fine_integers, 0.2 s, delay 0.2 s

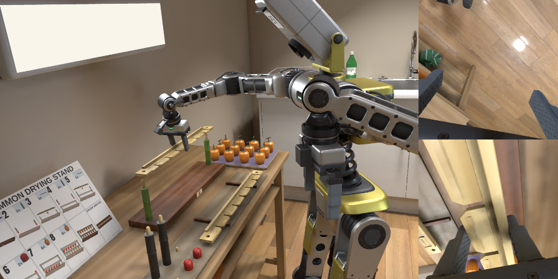R 490 -403 995, -14 -22 -97, 86 -51 -1, 46. L 220 400 1131, 0 0 -100, 0 100 0, 110. Base. Camera 477 1035 1489, -7 -95 -31, -99 10 -9
49002,-40266,99520,26035,14890,-3460,4566,21989,40008,113138,1,-31415,-2,11000,0,0,0

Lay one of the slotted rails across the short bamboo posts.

49851,-41040,98908,25960,14844,-3451,3553,21982,40023,113136,1,-31415,4,11000,-12,-1,-3
